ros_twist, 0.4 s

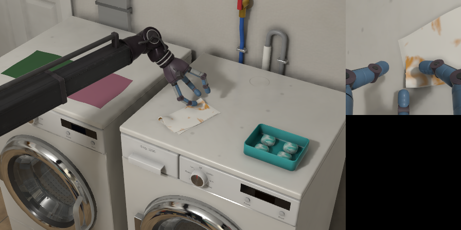R 487 -925 892, -33 -61 -72, 34 64 -69, 49, tips 0 -32 146, 29 17 146, -28 17 147. Camera -920 -501 1867, 79 -19 -58, -24 -97 -1

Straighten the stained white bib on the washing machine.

twist: {linear: {x: 0.009, y: -0.010, z: 0.010}, angular: {x: -0.06, y: 0.03, z: 0.03}}
gripper: {position: 0.048}
thumb: {thumb_x: 0.000, thumb_y: 0.000, thumb_z: 0.000}
index: {index_x: 0.000, index_y: 0.000, index_z: 0.000}
middle: {middle_x: 0.000, middle_y: 0.000, middle_z: 0.000}
